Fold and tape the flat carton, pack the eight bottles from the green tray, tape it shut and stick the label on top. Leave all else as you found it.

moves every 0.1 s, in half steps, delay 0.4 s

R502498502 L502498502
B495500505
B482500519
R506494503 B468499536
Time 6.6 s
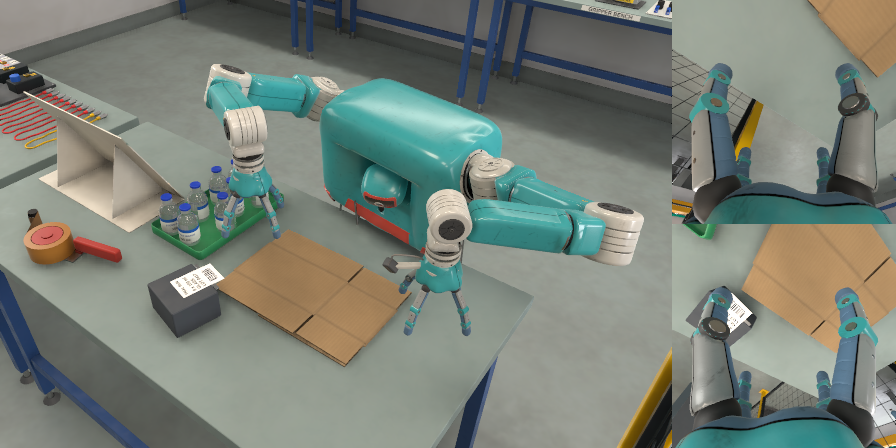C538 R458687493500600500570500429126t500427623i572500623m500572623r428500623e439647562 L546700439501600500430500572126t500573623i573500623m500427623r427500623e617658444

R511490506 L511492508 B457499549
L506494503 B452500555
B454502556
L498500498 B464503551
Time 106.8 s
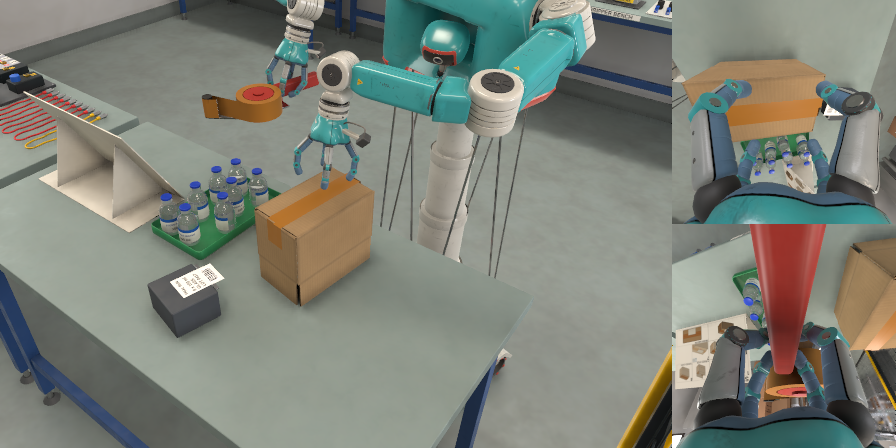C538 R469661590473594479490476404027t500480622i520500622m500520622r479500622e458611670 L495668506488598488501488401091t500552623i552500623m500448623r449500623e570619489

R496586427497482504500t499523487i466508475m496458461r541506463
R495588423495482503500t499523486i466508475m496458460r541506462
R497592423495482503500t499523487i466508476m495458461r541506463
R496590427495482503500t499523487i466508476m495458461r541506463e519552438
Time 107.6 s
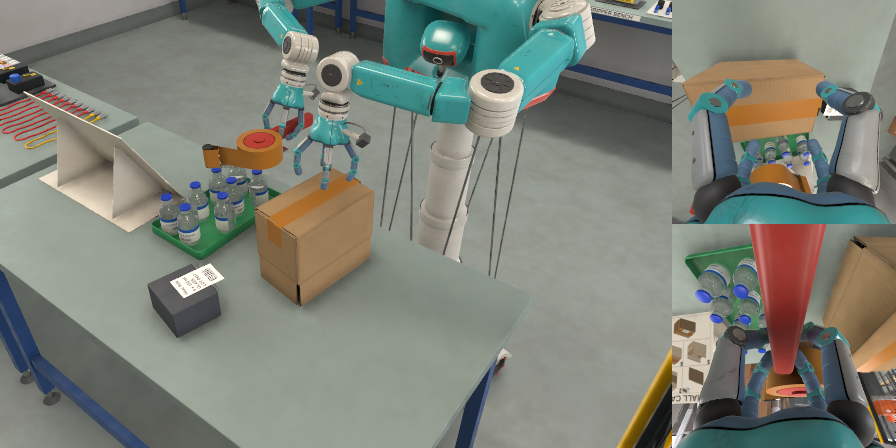C538 R467685571476594474504475403027t500480622i520500622m500520622r479500622e460626654 L495668506488598488501488401091t500552623i552500623m500448623r449500623e570619489

R500606488t499523487i466508476m495458461r541506463
R503600496t499523487i466508476m495458461r541506463
R504568501t499523487i466508476m495458461r541506463
R504530503t499523487i466508476m495458461r541506463
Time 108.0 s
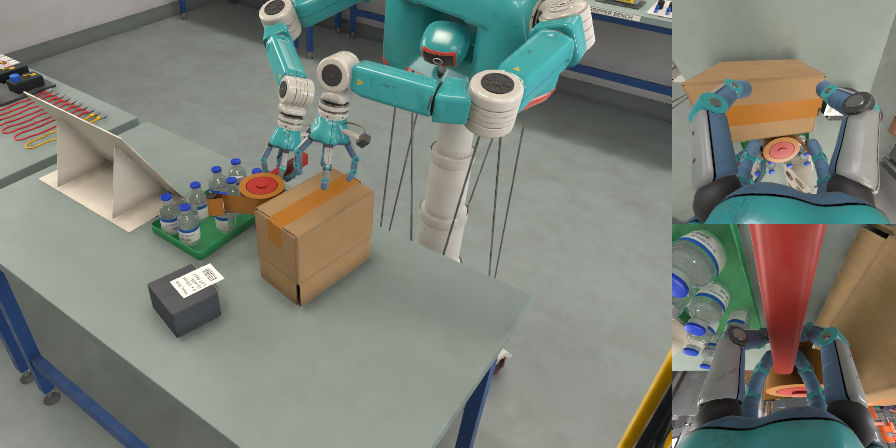C538 R466704558478593471515474405027t500480622i520500622m500520622r479500622e466637642 L495669506488598488501488401091t500552623i552500623m500448623r449500623e570619489

R502506502t499523487i466508476m495458461r541506463
R502498502t499523487i466508476m495458461r541506463
Rt499523487i466508476m495458461r541506463
Rt499523487i466508476m495458461r541506463
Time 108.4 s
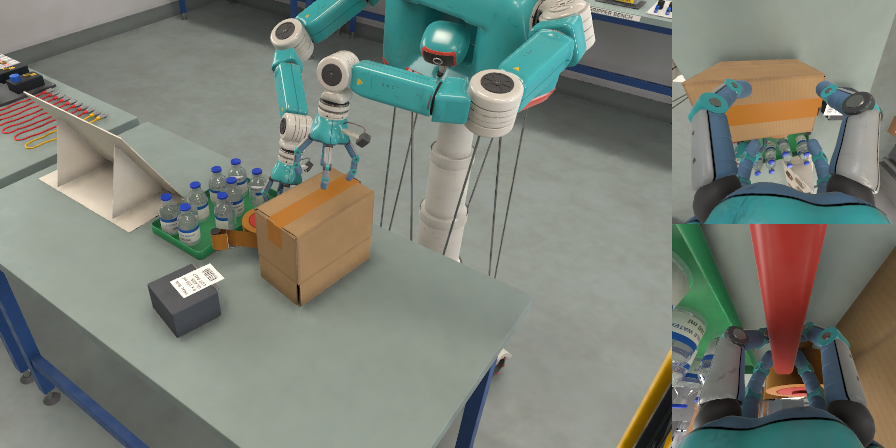C538 R466728555478593470517473405027t500480622i520500622m500520622r479500622e473648637 L495668506488598488501488401091t500552623i552500623m500448623r449500623e570619489

Rt499523487i466508476m495458461r541506463
Rt499523487i466508476m495458461r541506463
Rt499523487i466508476m495458461r541506463
R500494500t499523487i466508476m495458461r541506463
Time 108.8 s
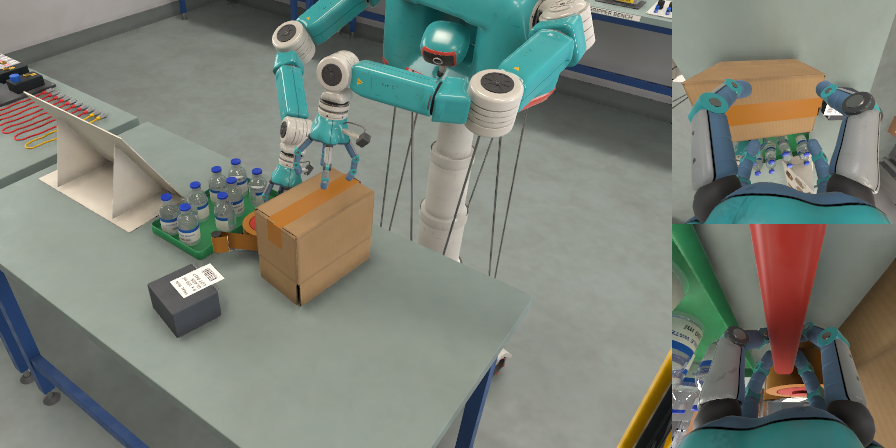C538 R466729555478593470517473405027t500480622i520500622m500520622r479500622e474649637 L495668506488598488501488401091t500552623i552500623m500448623r449500623e570619489

Rt499523487i466508476m495458461r541506463
Rt499523487i466508476m495458461r541506463
Rt499522487i466508476m495458461r541506463
Rt499522487i466508476m495458461r541506463
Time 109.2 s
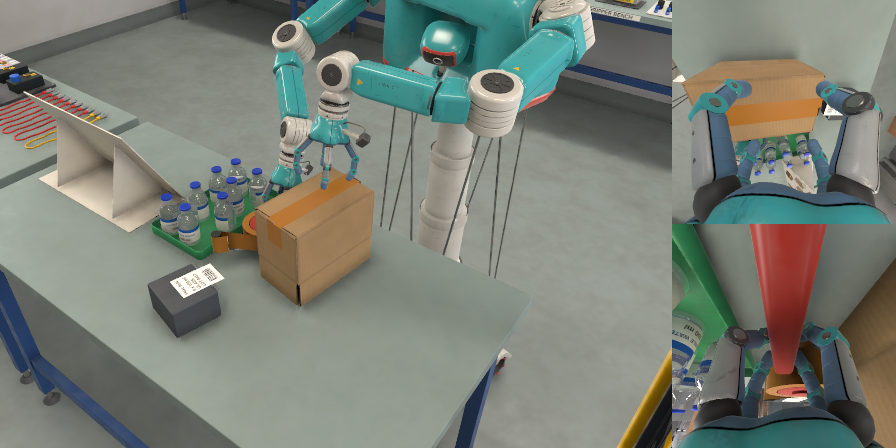C538 R466729555478593470517473405027t500480622i520500622m500520622r479500622e474649637 L495668506488598488501488401091t500552623i552500623m500448623r449500623e570619489

R502506502t499523487i466508476m495458461r541506463
R504534503498500502500t499523487i466508476m495458461r541506463
R504548503t499523487i466508476m495458461r541506463
R504538503499500504500t499523487i466508476m495458461r541506463
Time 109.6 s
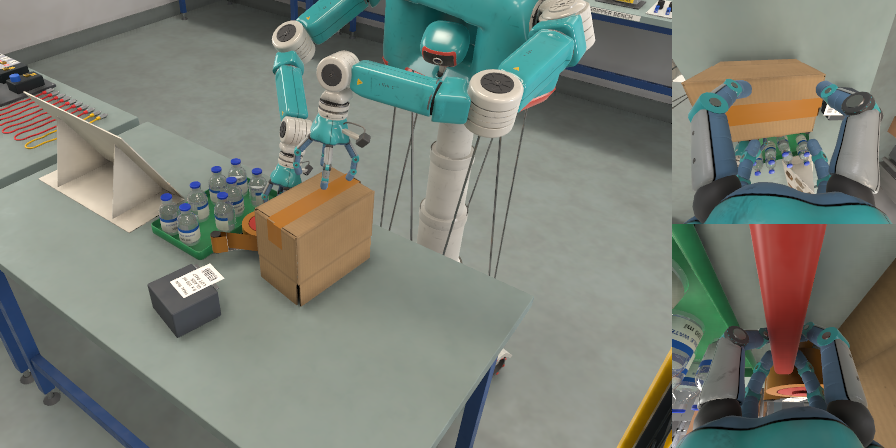C538 R465729555478593470517473405027t500480622i520500622m500520622r479500622e474649637 L495668506488598488501488401091t500552623i552500623m500448623r449500623e570619489

R502520502t499522487i466508476m495458461r541506463
Rt499522487i466508476m495458461r541506463
R502500502t499523487i466508476m495458461r541506463
R502500502498500500500t499523487i466508476m495458461r541506463
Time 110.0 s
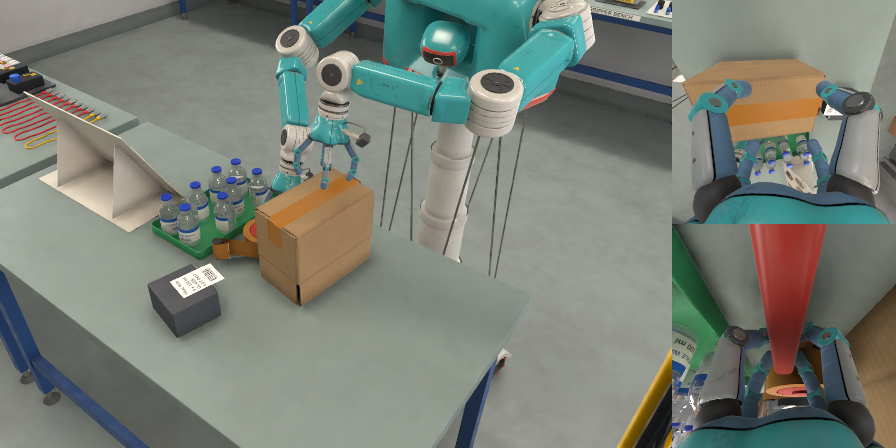C538 R466734555478593470517473405027t500480622i520500622m500520622r479500622e477653636 L495668506488598488501488401091t500552623i552500623m500448623r449500623e570619489

Rt499523487i466508476m495458461r541506463
Rt499522487i466508476m495458461r541506463
R502502502502500500500t499513494i479505489m497471482r528504482
Rt500501499i498501499m500497499r503501499
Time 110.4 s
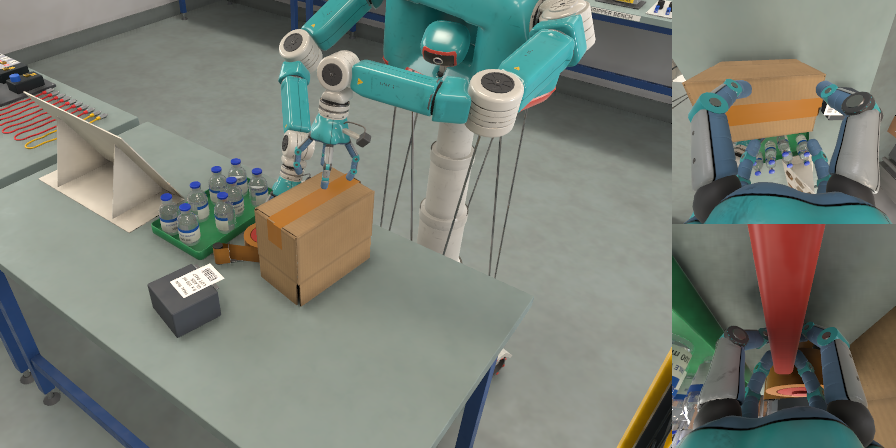C538 R466738555477592470518473405027t500480622i520500622m500520622r479500622e478654635 L495668506488598488501488401091t500552623i552500623m500448623r449500623e570619489

R502500502t500499500i501500500m500501500r499500500
Rt500498500i502500500m500503500r497500500
R504498503t500497500i503500500m500503500r497500500
Rt500493500i507500500m500507500r493500500
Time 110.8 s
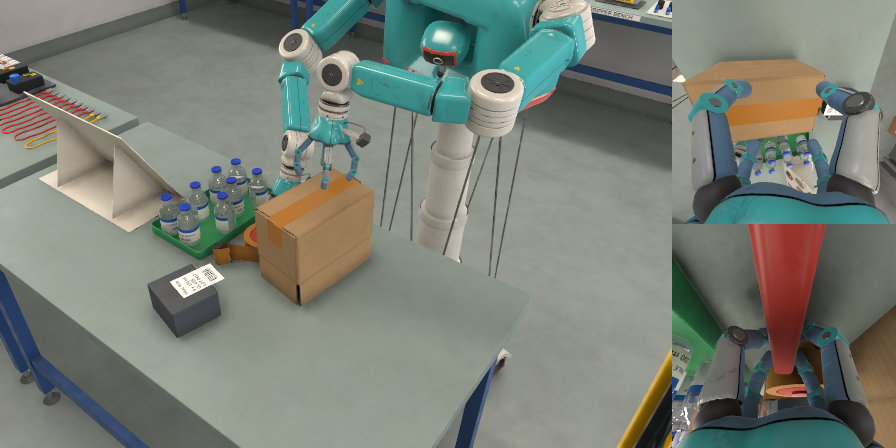C538 R466738555477593470517473405027t500480622i520500622m500520622r479500622e478654635 L495668506488598488501488401091t500552623i552500623m500448623r449500623e570619489

R505486507t500487500i514500500m500514500r486500500
R508462513t500488500i512500500m500511500e477480519
R512440518t500494500i507500500r494500500e468468528
R517426523e467466534
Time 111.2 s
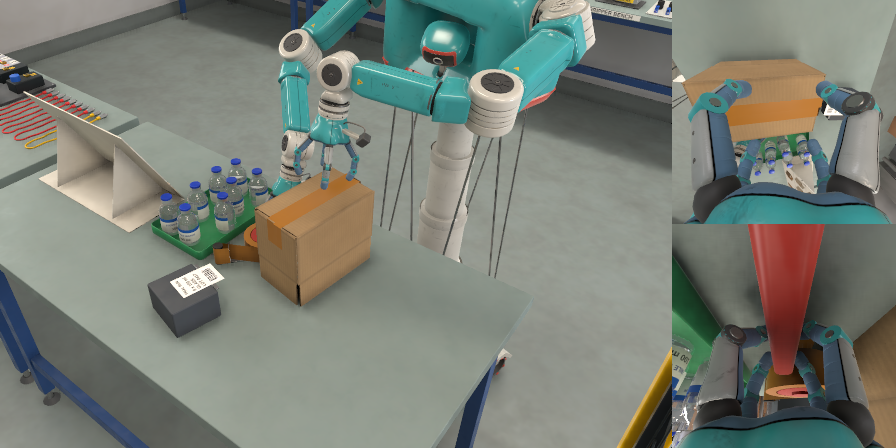C538 R466738555477593470517474405033t500477623i523500623m500523623r476500622e478654635 L495668506488598488501488401091t500552623i552500623m500448623r449500623e570619489

R520414527e464460539
R521400535
R520392545502496500500
R512388556506494501500
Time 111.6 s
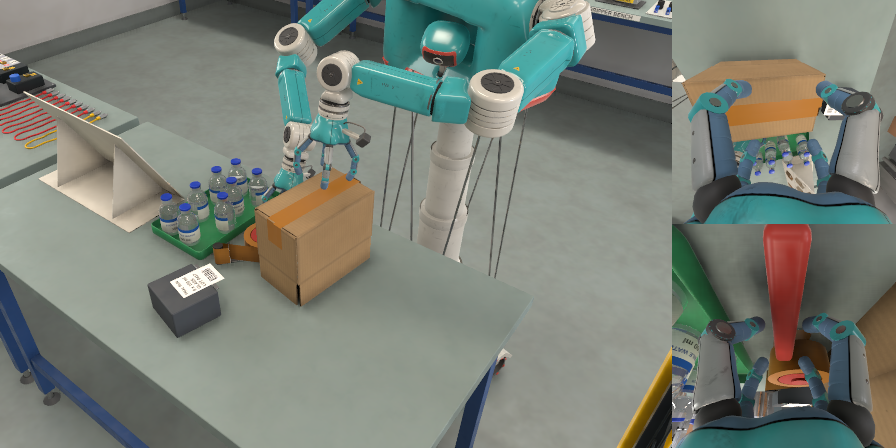C538 R467731557477593470518474405058t500464623i536500623m500535623r464500622e474650639 L495668506488598488501488401091t500552623i552500623m500448623r449500623e570619489

R503390565510492501500
R496392572514490502500
R493396576514488500500
R491396576514488500500e481412560
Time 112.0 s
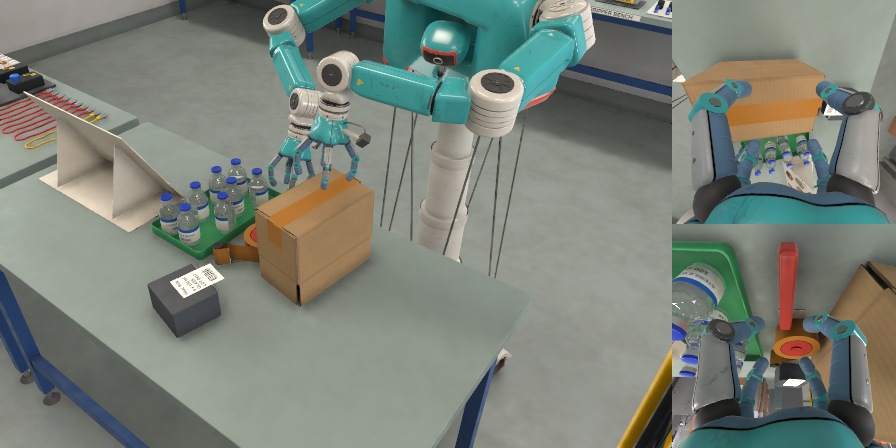C538 R471714564477593470518474405058t500464623i536500623m500536623r464500622e466640648 L495668506488598488501488401091t500552623i552500623m500448623r449500623e570619489

R491398576514488500500
R494402572514490500500
R496422558510492499500
R498454532506494501500
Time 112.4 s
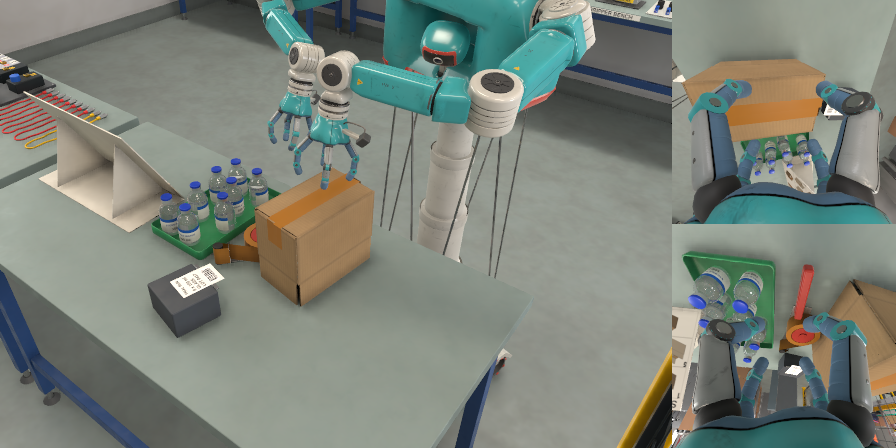C538 R471688580478595476526482405058t500464623i536500623m500536623r464500622e460624661 L495668506488598488501488401091t500552623i552500623m500448623r449500623e570619489

R498480512
R500492502
hold
hold
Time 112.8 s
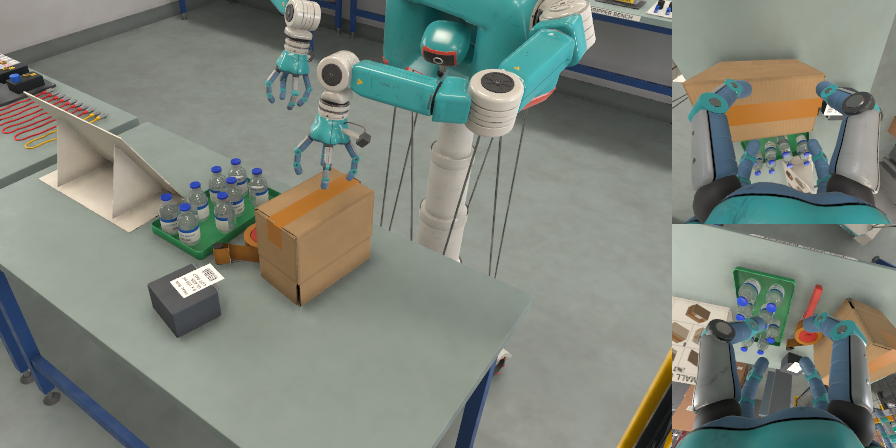C538 R470668596479596483533491406058t500464623i536500623m500536623r464500622e459608673 L495668506488598488501488401091t500552623i552500623m500448623r449500623e570619489

hold
B504500508
B512500523
L500500498 B519501541
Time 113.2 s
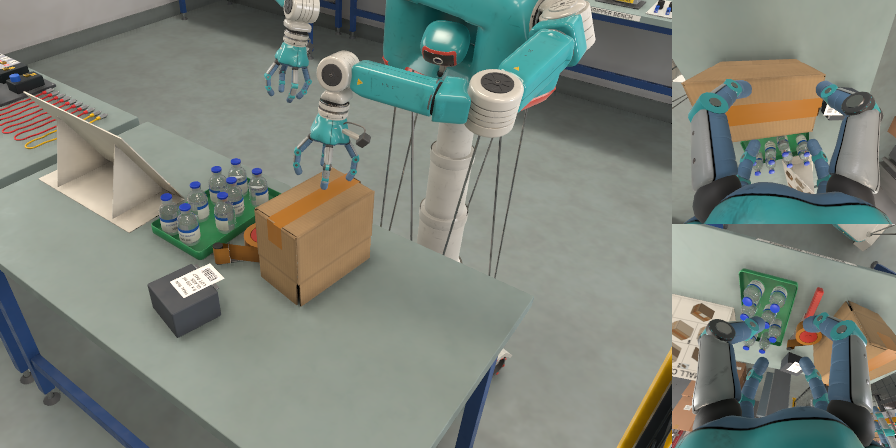C538 R470666597479596484534492406058t500464623i536500623m500536623r464500622e459606674 L495668506488598488501488401091t500552623i552500623m500448623r449500623e570619489

R497500494 L499502494 B525502555
L501500494 B529503562
B531505560
B530507549
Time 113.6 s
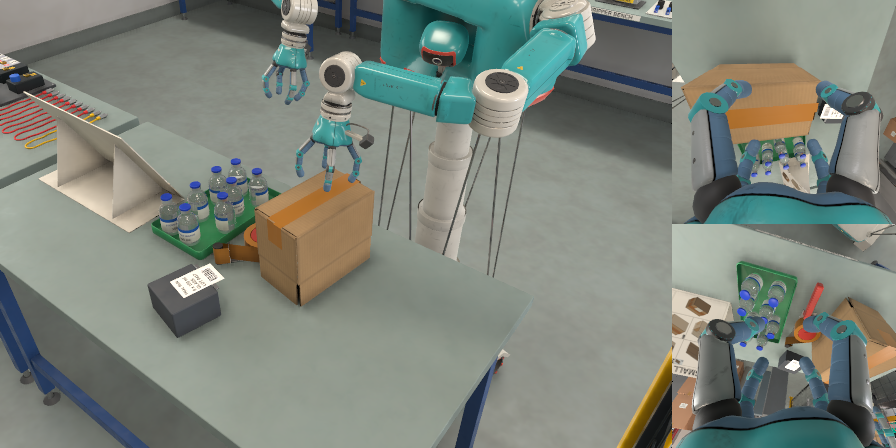C538 R468666591479596483538492408058t500464623i536500623m500536623r464500622e455606670 L497668501488598487505487401091t500552623i552500623m500448623r449500623e571619487

B526509532
B519511515
R501496508 L499496506 B511512498
hold
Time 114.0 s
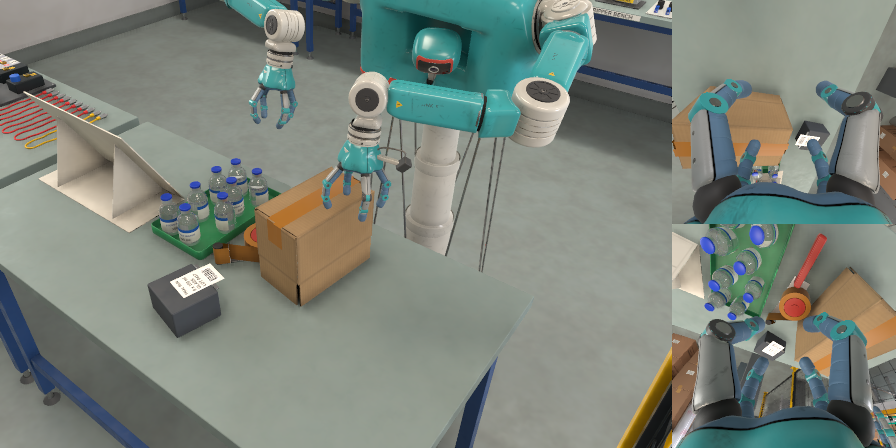C538 R464666562483596479555492417058t500464623i536500623m500536623r464500622e435606634 L510668479491598485524488404091t500552623i552500623m500448623r449500623e587619480

hold
L503494505
hold
R501498496
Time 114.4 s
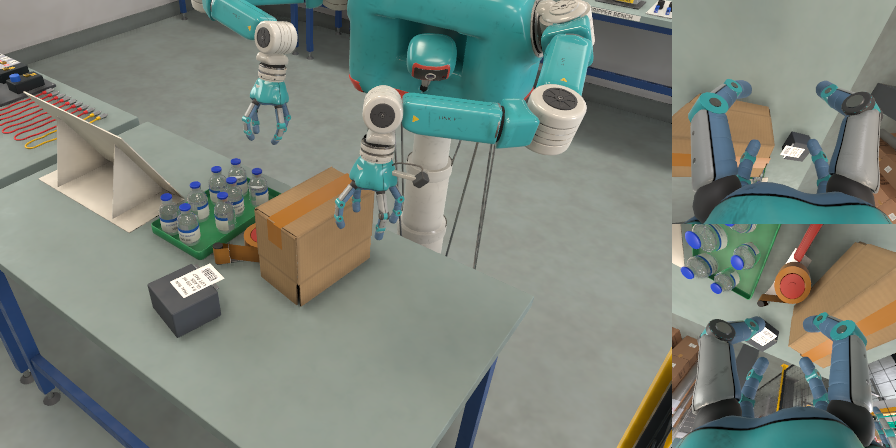C538 R461666545485597479562492422058t500464623i536500623m500536623r464500622e426606614 L515669467492599485533488406091t500552623i552500623m500448623r449500623e592619476

hold
hold
hold
hold
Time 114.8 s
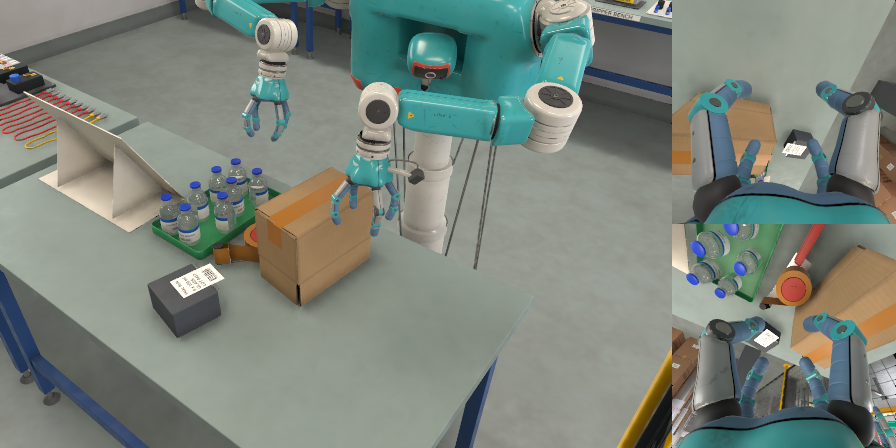C538 R461666547485596478562492422058t500464623i536500623m500536623r464500622e427606617 L514668468492598484532488406091t500552623i552500623m500448623r449500623e590619475

hold
R502504500496516483500t500491500i509500500m500509500r491500500 L507502521515468510500t500509500i509500500m500492500r491500500 B500500500
R504510501492530469500t500482500i518500500m500518500r482500500 L513506540532436519500t500510500i510500500m500490500r490500500
R504512503491536462500t500476500i524500500m500524500r476500500 L516508547540424520500m500492500
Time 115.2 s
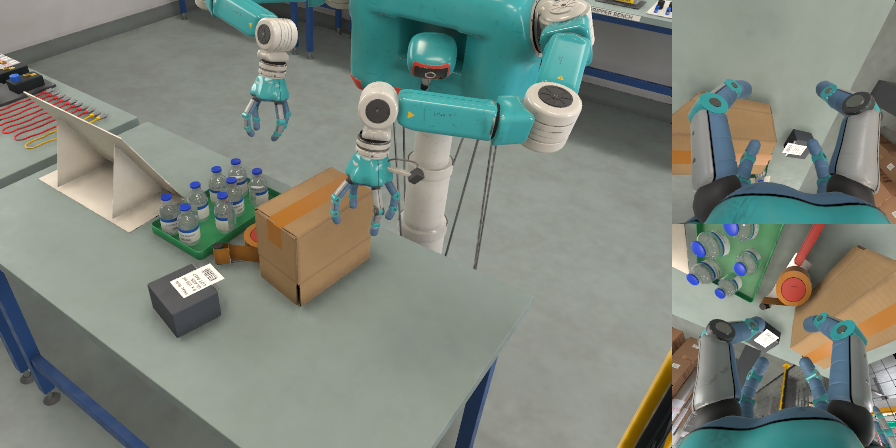C538 R461666547485596478562492422058t500464623i536500623m500536623r464500622e427606617 L514668469492598484532488406091t500552623i552500623m500448623r449500623e590619475

R502512500493536463500r482500500 L514508546540426516500
R500514498495536461500t500491500 L514510546545426510500
R502516498498536459500i504500500r496500500 L516514547548426507500
R504526501498532457500 L516522545550430503500
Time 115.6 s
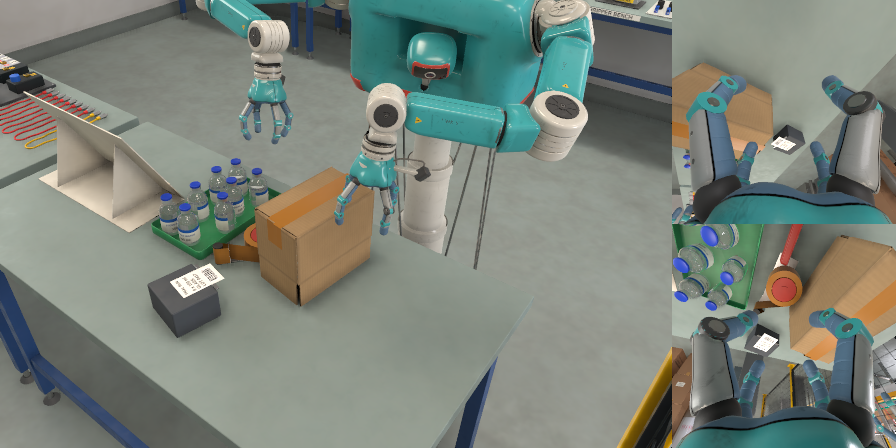C538 R462668547496597476547481414082t500452623i547500623m500547623r453500623e427607620 L515670474486599496559505420106t500560623i560500624m500441623r441500624e593623475

R504538501496528457500 L513534540552438503500
R502554498489520460500 L508552531547456509500
R504572499483512463500 L503572521540474516500
R506590499476506466500 L500590512537488523500
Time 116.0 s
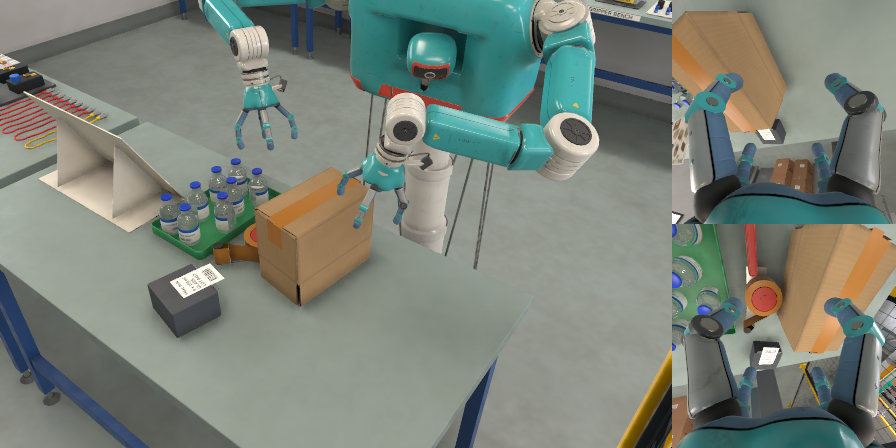C538 R462671546515595472519470407109t500439623i561500623m500561623r439500623e426611627 L517672483477596515588528462110t500561623i562500623m500439623r439500623e601634476

R504594499474502470500 L499594506531496527500
R502568500480500481500 L499568504520500519500
R502532502489500492500 L500530502509500511500
L502508502
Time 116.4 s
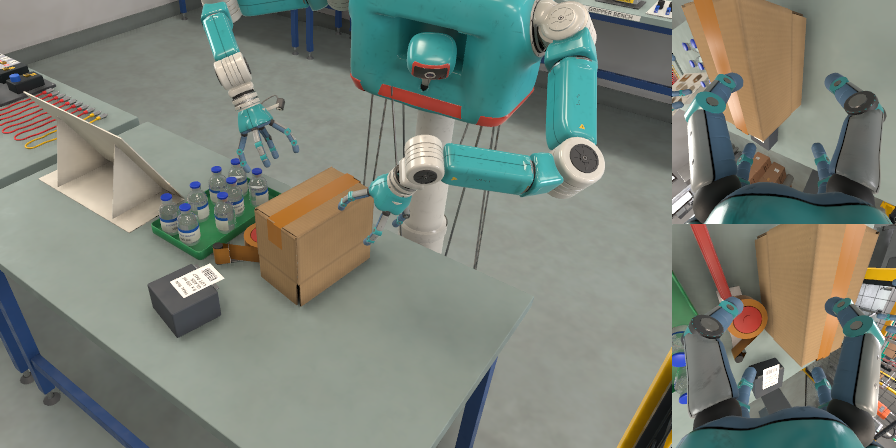C538 R464685545541582460491459409109t500438623i562500623m500561623r438500623e428621635 L519686491460582540591541508110t500562623i562500623m500439623r439500623e610648481

hold
hold
hold
hold
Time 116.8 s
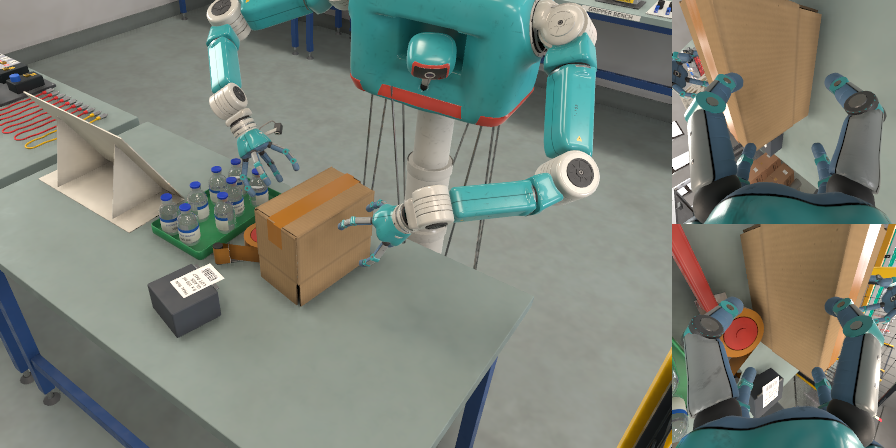C538 R464698544550571450485450415109t500438623i562500623m500561623r438500623e432634639 L518698492450571550585550515110t500562623i562500623m500439623r439500623e613659488

hold
L500496500
hold
hold
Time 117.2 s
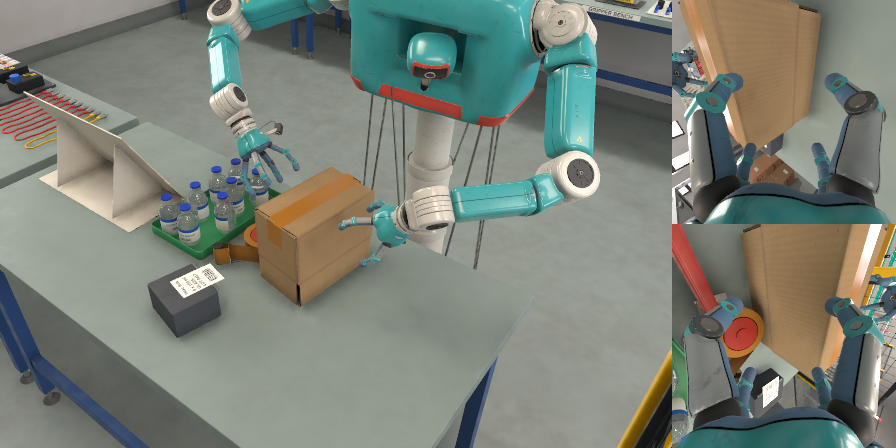C538 R464698544550571450486450415109t500438623i562500623m500561623r438500623e432634639 L518698492450571550585550515110t500562623i562500623m500439623r439500623e613659489

hold
R507524491491500491500 L488526514507500507500
R515548482484498484500 L476554529516498514500
R521552481486498484500 L473558533516498514500
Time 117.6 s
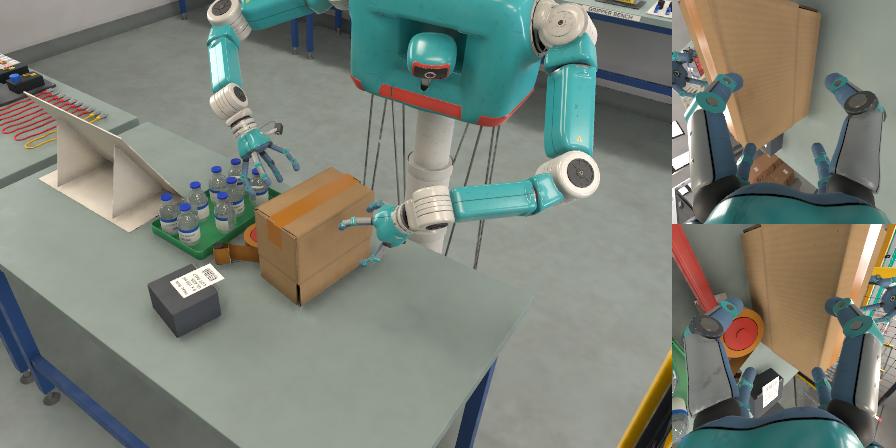C538 R464698544550571450486450415109t500438623i562500623m500561623r438500623e432634639 L518698492450571550585550515110t500562623i562500623m500439623r439500623e613659489

R521540481490500488500e524550485 L474542529510498512500
R521526481493500495500e514530484 L476528525505498507500
R521514483 L481514522
R514504490 L490504515
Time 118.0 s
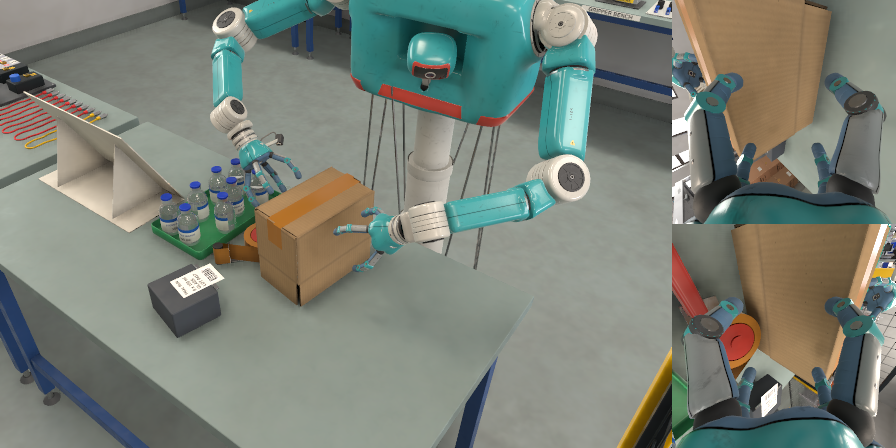C538 R466703542555565447483446417109t500438623i562500623m500561623r438500623e435641638 L515704495446565554583553518110t500562623i562500623m500439623r439500623e611663493

hold
L497498506500500500500
hold
Ri501500500
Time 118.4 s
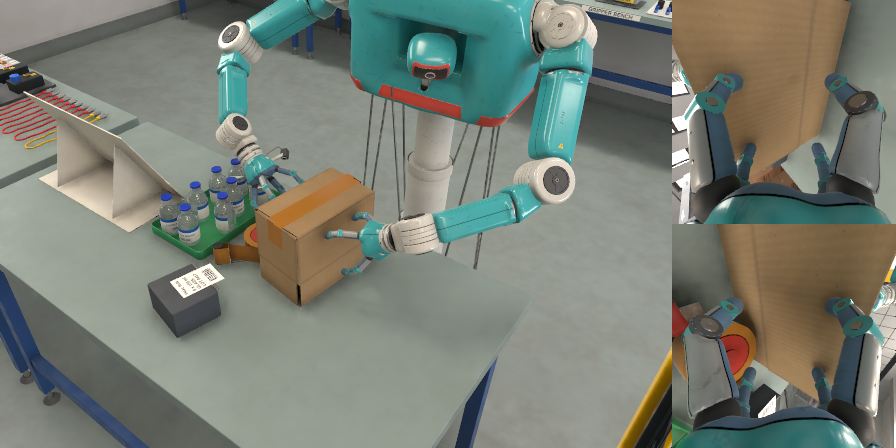C538 R470710538558559444481443420109t500438623i561500623m500561623r438500623e438649635 L510711500442559556579557522110t500562623i562500623m500439623r439500623e606667498

R506496497500500500500 L495498507500500500500
R511490491493500493500m500501500 L493492509505500507500
R516484486488500486500 L488484512512498514500m500499500
R520480487484500482500m500501501 L488478516518498519500
R522474485481500479500 L490474517519500521500
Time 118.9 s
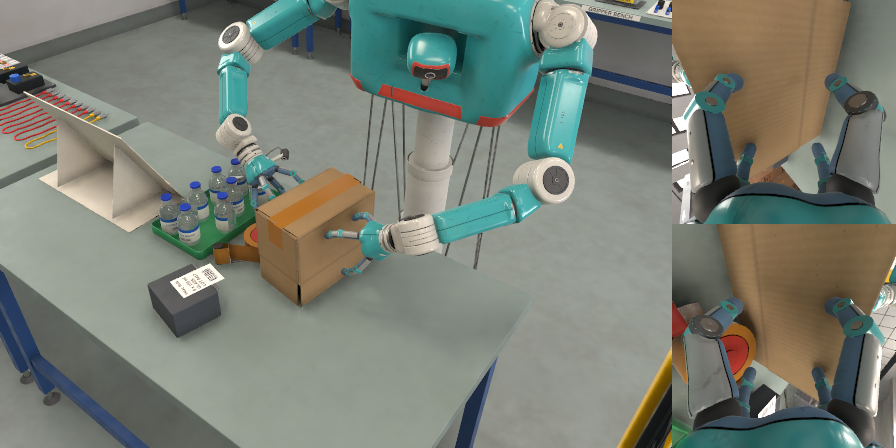C538 R470710538558558444481443420109t500438623i561500623m500561623r438500623e438649635 L510711500442558557579557522110t500562623i561500623m500439623r439500623e606667498

R523472481479500475500i503500501 L490470517523498521500
R523470479482500471500 L488470516527498520500i502500500
R523470479486500468500 L488468514532498515500
R523470479491502462500i503500500 L488468514535496509500m500499501
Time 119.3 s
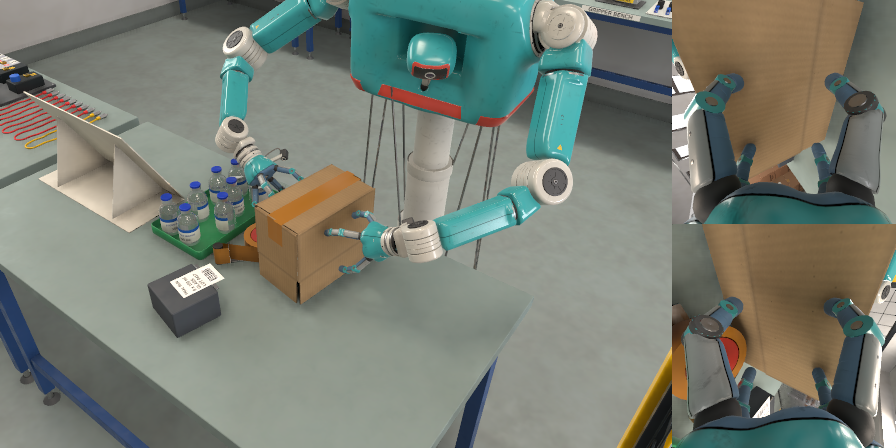C538 R471708536562550440476439424110t500438623i560500623m500562623r438500623e442654636 L509710500438550560575561526110t500562623i561500623m500438623r439500623e606669500

R523470479500502460500i503500500 L490470515540494502500
R523472479508502459500 L492474513543494496500
R523476479518504458500e521518481 L495478509542494486500e497502506
R521484483526502459500m500501500e522518487 L497482508542494478500
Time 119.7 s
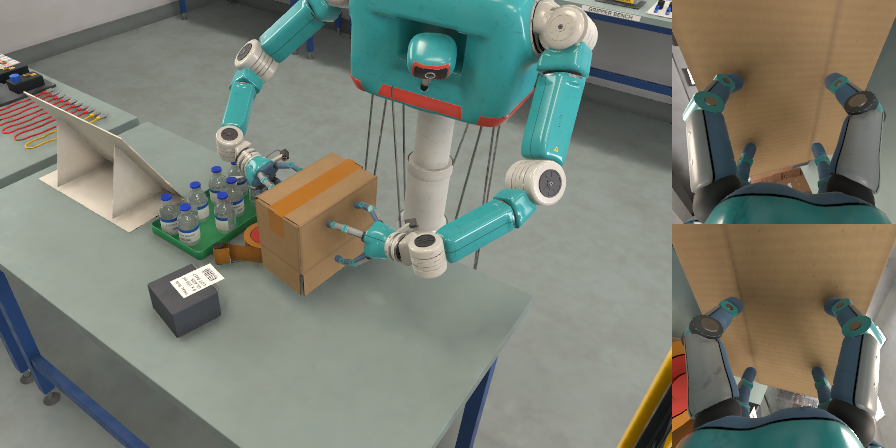C538 R474701533571524434461435434109t500438623i561500624m500561624r438500623e449663636 L509703502431524568564565542110t500562623i561500623m500439623r439500623e604671504

R520488485536500461500e514512486 L501486506543496470500m500499500
R518490484542498461500i499500500e502502484 L503492505542498463500i500500501
R516492484544496460500m500499499e504502484 L502494502544498460500m500500499
R516494484549496456500e503502482 L502496502548498458500r499500500
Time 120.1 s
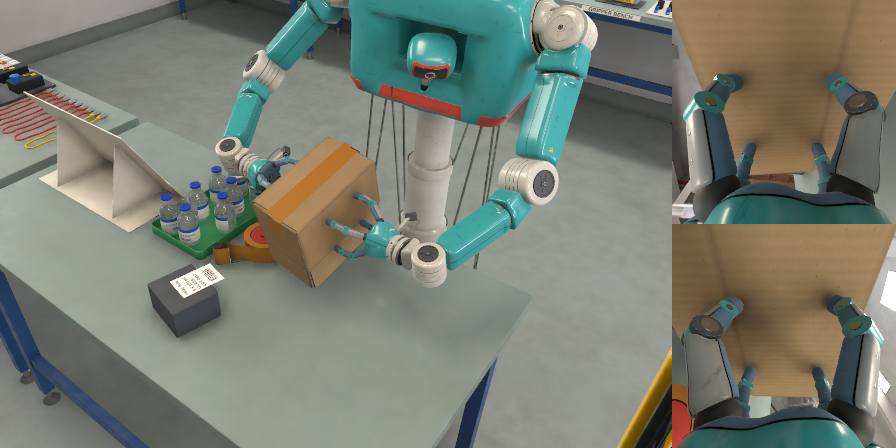C538 R476696530574503432441454434111t500438623i564500623m500562623r438500623e454668632 L508698502427503568562546564110t500562623i562500623m500438624r439500623e602672506

R518494484551498455500i498500500e502502484 L502496500551498457500i499500501
R518494486551498455500m500499500e502502484 L502494502551498455500
R518494486553498453500e501500482 L502494502553498453500i499500500
R518494484555496451500i498500500e503502482 L502496500555498453500
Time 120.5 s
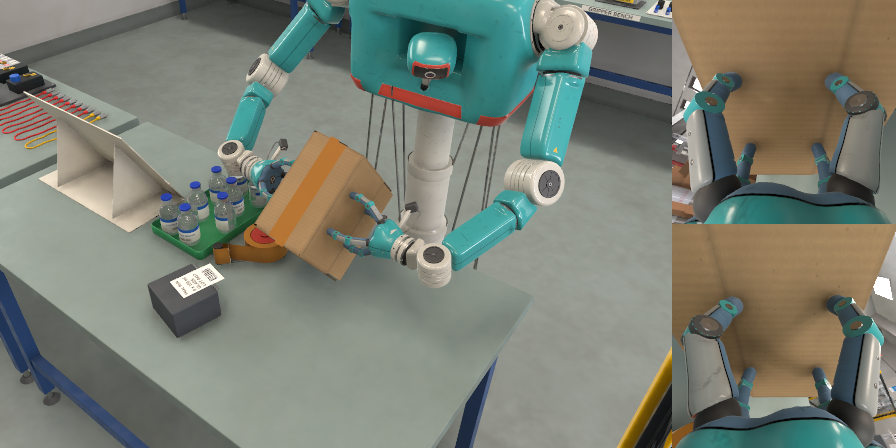C538 R478695528574500433433493426111t500438623i564500623m500563623r438500623e456669630 L510696501425500566566506575111t500562623i563500623m500438624r439500623e605673506

R518494484555496451500m500500501r502500501e503502482 L502496500557498454500
R518494486557498452500e506504485 L502496500557496452500i498500500
R518492486555498451500m500499501e504500484 L502494502557496452500t500499500
R518492486555498451500i498500501r503500501e504502482 L502496502557498454500
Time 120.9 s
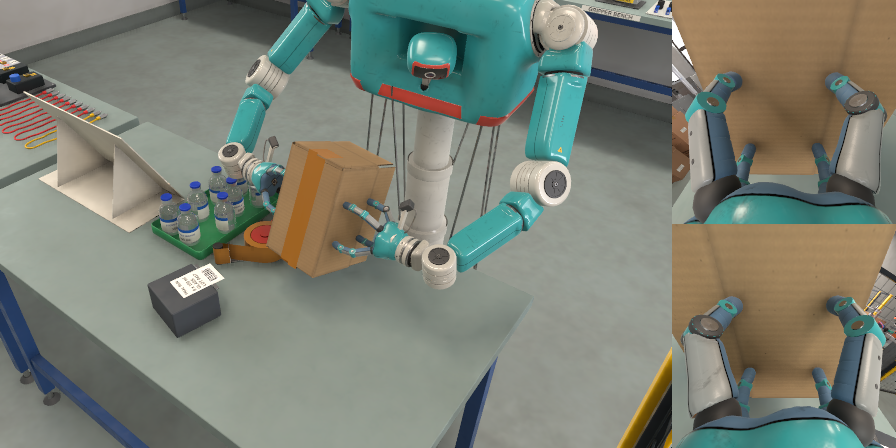C538 R480695526575500434441544432110t500438623i563500623m500562623r437500623e455669627 L512696499424500565559456568111t500562623i563500624m500438623r439500623e608672504

R518492486555498453500i499500500e504504484 L502496502557498455500
R516494486553498455500e508506485 L502496502555498455500
R518498488551498455500m500497500e508506483 L502500502553498457500
R516502488551498457500i500500501m500497501r504500501e504502482 L500504502550496459500r502500501
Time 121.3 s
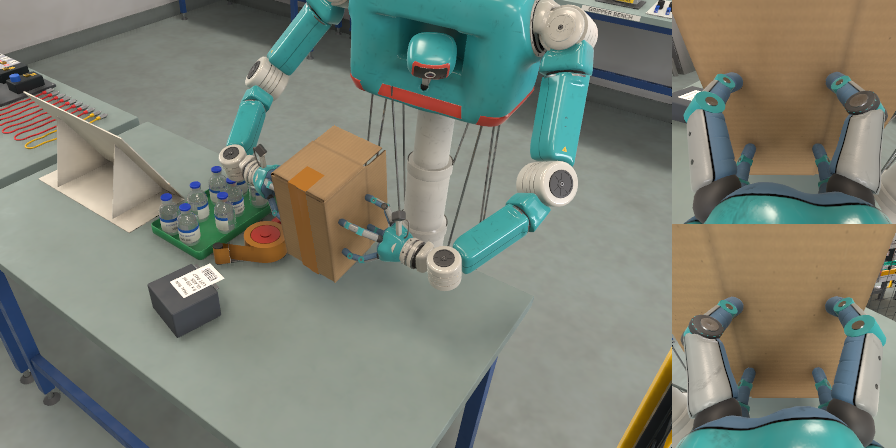C538 R481695523577501436465584459111t500439623i562500623m500563623r437500623e455669624 L514696498423500564534415541112t500563623i562500623m500438623r437500623e611671502

R514510490550500463500e508504485 L499514504546496460500t500498501
R514518490549502467500e512506488 L502522502542496459500r503500501
R511526493550506475500 L504528501532492456500i501500500r504500501
R506530497551508485500m500498500 L504532501525490453500t500498500
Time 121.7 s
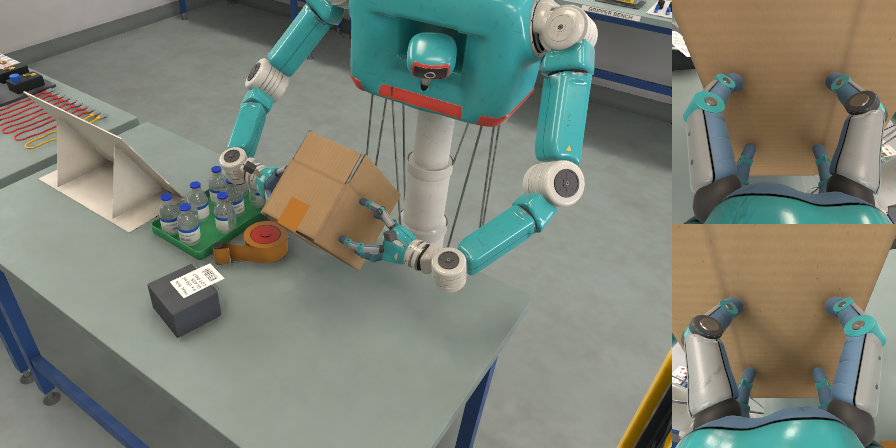C538 R482695522578501437497600498111t500439623i562500623m500563623r437500623e456669622 L515697496422500563502400502111t500562623i561500623m500438623r436500623e613670500

R504534499553508497500m500500499r504500502 L506536501515490450500r505500501
R502536500553508508500m500501499 L506536499506492446500
R502536500550506515500r505500502 L504536499497494447500
R502536500546504521500 L500534500493496451500r506500502
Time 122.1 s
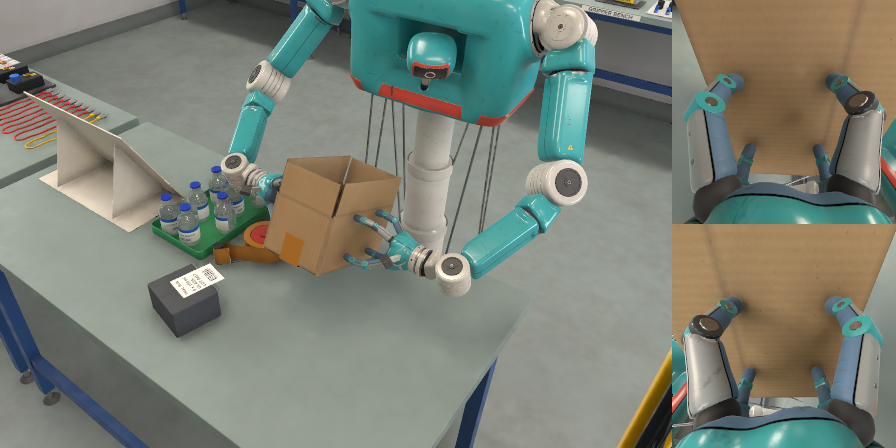C538 R483700520578505437522592534109t500438623i562500623m500561624r438500623e457669620 L517702495420505560472408471111t500562623i561500623m500438623r436500623e614669499

R502534500539504526500m500501500 L499532504486496456500
R504530501534502529500r504500501 L497528504481498461500t500498501e489458462
R506526499528500528500 L495524505480498467500
R508522499523500525500r501500500e475454460 L495522507482498471500
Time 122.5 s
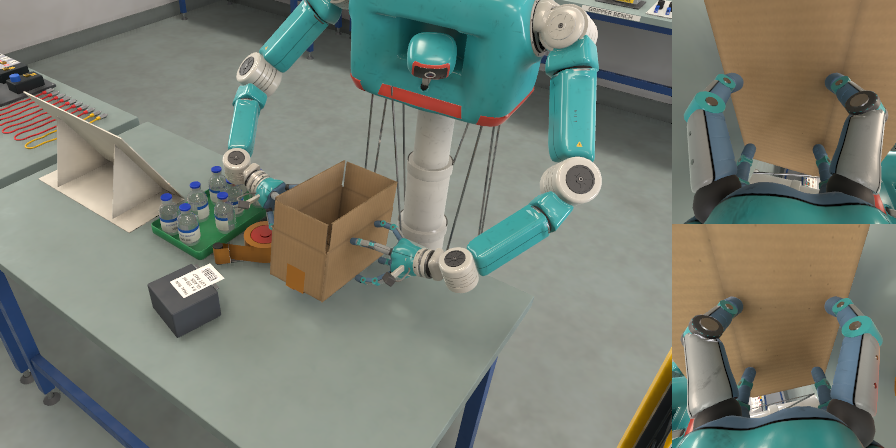C538 R481710522574530440522573564109t500438623i562500624m500561623r438500623e450663619 L520712493424530557443427462111t500562623i561500623m500438623r437500622e619664493

R510518497515500520500t500501501r499500500e483462463 L493516509485500480500r499500500
R511512495510500514500r497500499 L493514509488502486500t500502500r498500500
R513512496507498509500r497500499 Lr497500500
Rr496500499 Lt500502500
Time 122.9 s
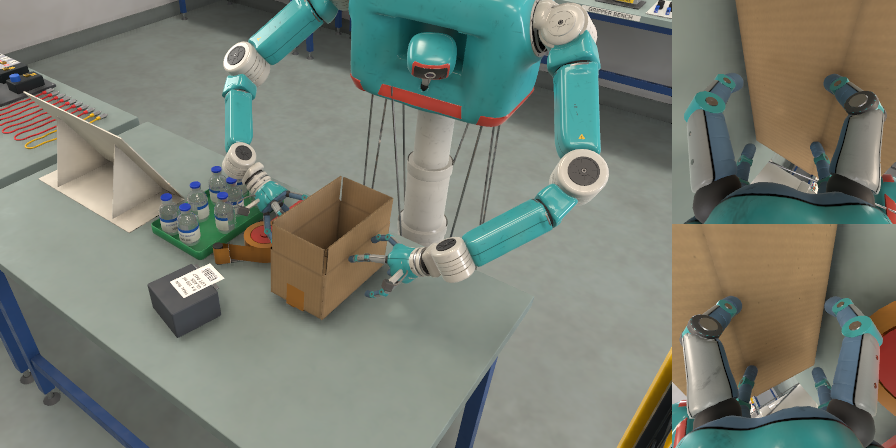C538 R479717523566554448513560579111t500437623i562500624m500562623r441500624e443655615 L522719491433554552427440468109t500560623i562500623m500438623r442500624e618657486

R515502496504498503500r496500500 Lr496500500
Rr496500500 L492502513t500503500r496500500
Rt500499500r495500500 Lr496500500
R511498495t500504499i497500499m500495500r503500500 L494498511t500497500i496500500m500505500r502500500
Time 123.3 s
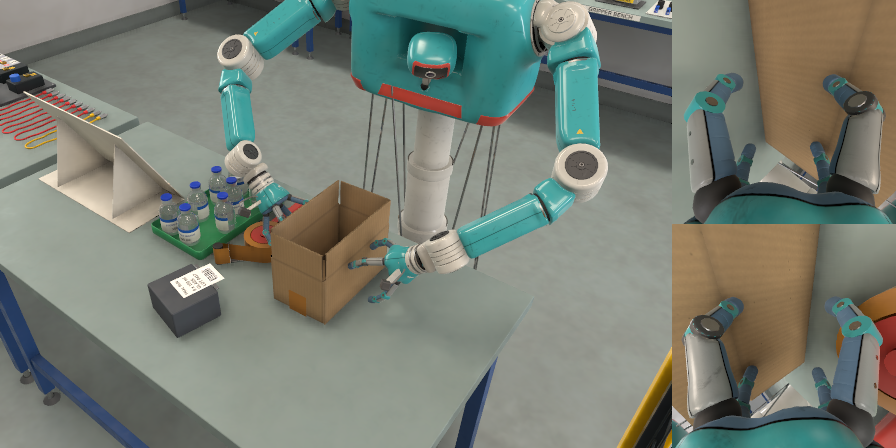C538 R478721524559566453507554584110t500439623i562500624m500562623r442500623e441650611 L523723490440566546420446472109t500560623i562500623m500438623r442500624e616654484

R499488506505498505500t500512499i489500499m500487500r512500500 L506488503497502494500t500489500i488500500m500513501r510500500
R486472516505496509500t500512500i489500500 L519474493493504491500i488500500m500513501
R473452520500484516500t500509500i488500500m500488500r512500500 L527452480482516496500t500492499i488500500m500512500r510500499
R473438518493468523500i487500500m500488500r510500500 L525436477475532503500t500496500i488500500m500511500r510500500
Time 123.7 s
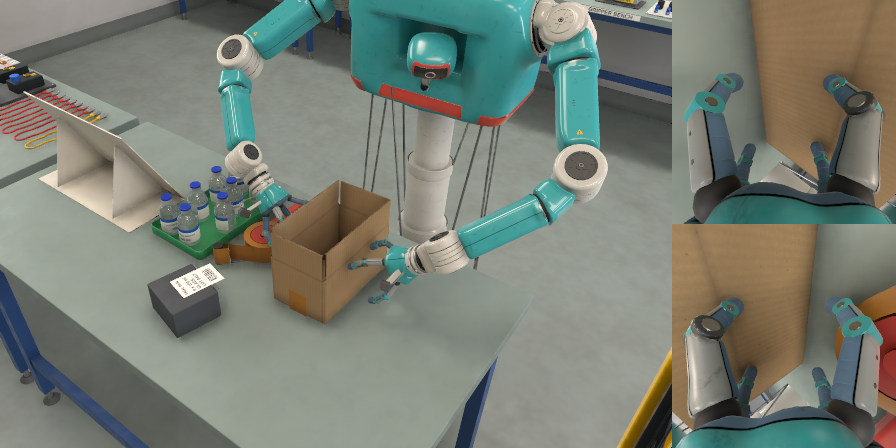C538 R478721524559566453507553584109t500439624i562500624m500562623r441500623e441649611 L523723490440566546420447472109t500560624i561500623m500438623r441500624e616654484

R474434514482448526500t500504500i489500500m500495500r505500500 L521434479470552512500t500497500i494500500m500510500r510500500
R476436513472430526500t500505500i495500500m500495500r505500500 L517436480467570520500t500495500i495500500m500505500r505500500
R478440513466420526500t500507500i497500500m500496500 L517440482466576524500t500493500i496500500m500503500r504500500
R477442517464418525500i487500498m500486498r513500498e490468488 L516444484468576526500t500495499i487500498m500512498r512500498e486468486
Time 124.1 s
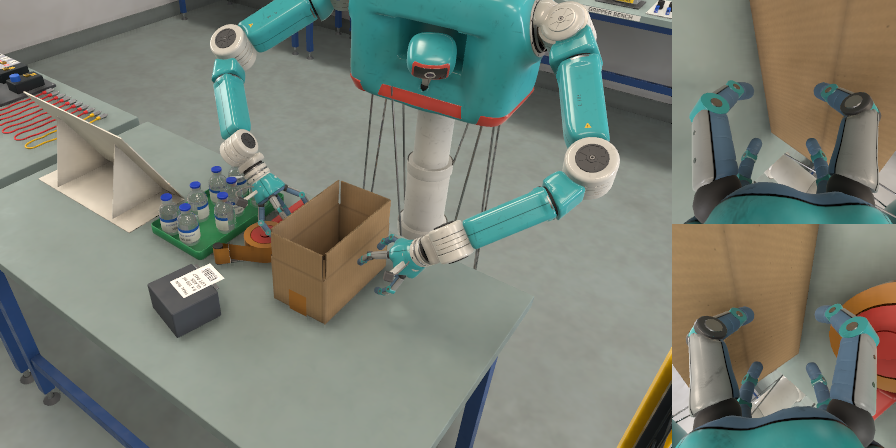C538 R474714527557571458495553584083t500451623i549500623m500548623r454500623e437643612 L527716487446571545417447484083t500549623i548500623m500452623r452500623e619648480

R477446523464420523500t500520495i467500489m500467489r532500489 L516450486470574530500t500481495i467500489m500532489r532500489e490472488
R477452531462420525500t500506499i494500499m500493499r506500499 L518452486469574532500t500495499i494500499m500505499r505500499
R480462542464424525500t500497501i512500503m500511503r489500503 L522456489469574534500t500502501i511500502m500489502r489500502
R481470550466428528500i519500505m500519505r481500505 L521460493466574538500
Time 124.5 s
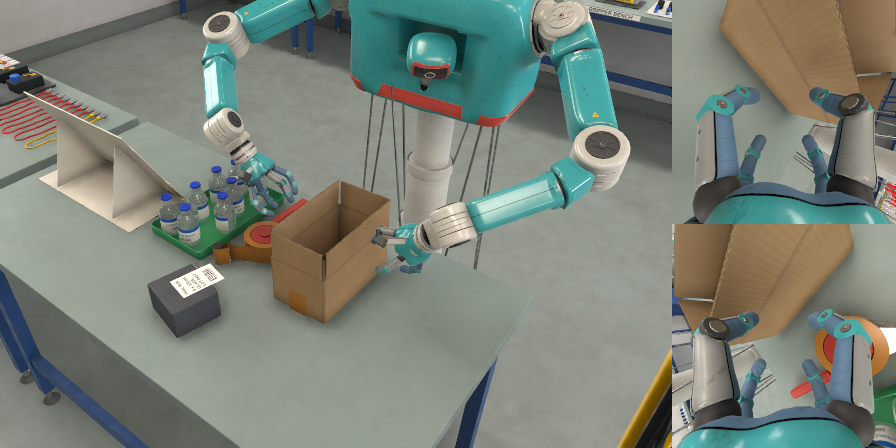C538 R470703530560575472451562561072t500457623i541500623m500542623r459500623e433635612 L530705484458575550428438532072t500544623i542500623m500459623r459500623e619640476

R481480560468432530500 L523466495466574540500i511500502
R482488570469434532500 L525468495464574541500
R481490578471430532500 L525472495462572541500t500501500
R481490580473426535500 L525476497462572539500e531482496
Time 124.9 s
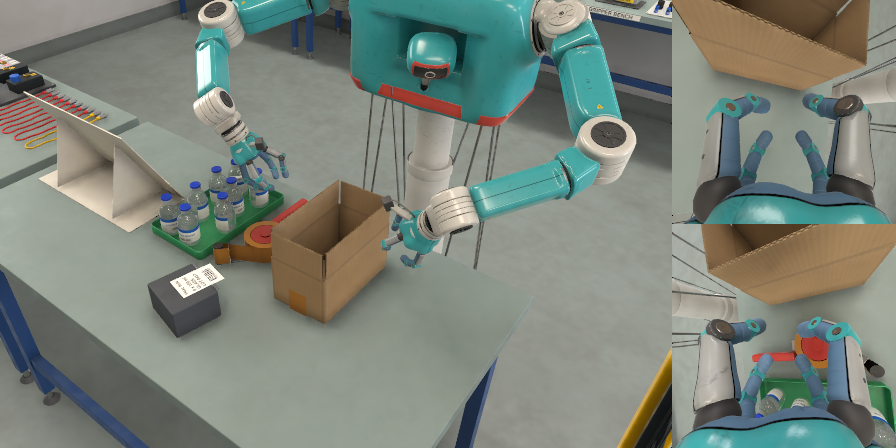C538 R464692538556582487417556496055t500464623i532500622m500532622r468500622e431628614 L535694480469579553482441578056t500537622i532500622m500467622r467500622e618634474

R480492582477424535500 L525476497462574537500
R480494582483422534500 L525476497460574537500
R481492580487422533500 L525476497461572535500
R480492582492420531500e503456551 L527476498461576531500
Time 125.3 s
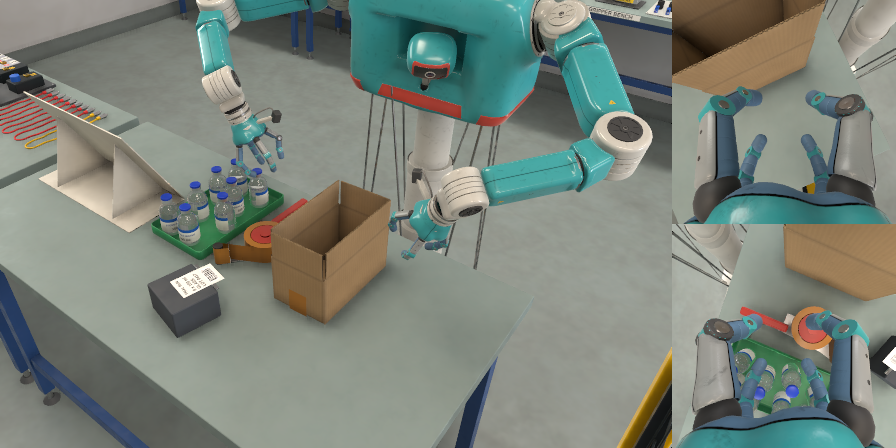C538 R459690553539592492423528443065t500461623i539500623m500539623r461500623e428622625 L540688479472584547544468584065t500539623i539500623m500461623r461500623e623632473

R483498580496422530500 L527478498464576529500
R484510572498426528500 L525476497464576527500
R489542551501450518500 L525476497462576525500
R494568527501474508500 L525476497462578523500e524474499
